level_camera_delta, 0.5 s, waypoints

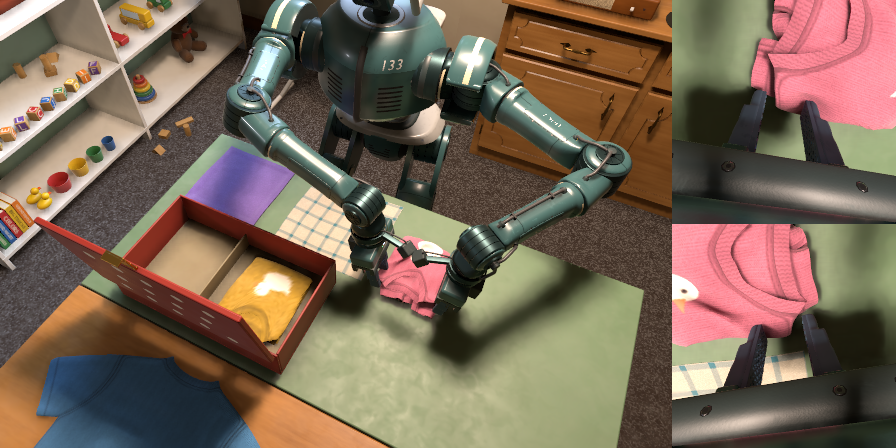R 79 911 570, 18 98 -7, -41 1 -91, 35. L 202 911 505, -15 99 7, 41 0 91, 34. Base. Camera 946, -1 79 61, 100 1 0

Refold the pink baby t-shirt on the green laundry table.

R501517500 L499517503500500500500 B500500500
